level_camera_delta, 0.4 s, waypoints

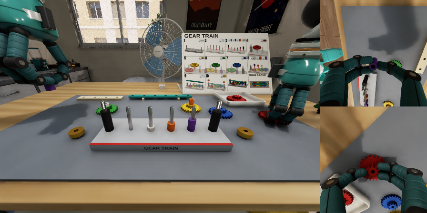R 311 152 251, 0 100 0, -59 0 -81, 19, tips 0 -22 129, 12 15 130, -12 14 131. L -237 58 225, 0 99 -12, 1 12 99, 6, tips 0 14 129, 12 -9 130, -12 -8 130. Base. Head 0 26. Camera 169, 0 44 90, 100 0 0

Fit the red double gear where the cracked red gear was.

R482436497500496500485t500503499i500498499m500497499 L500500500500500500494t500497499i500503499m500501499 E501500
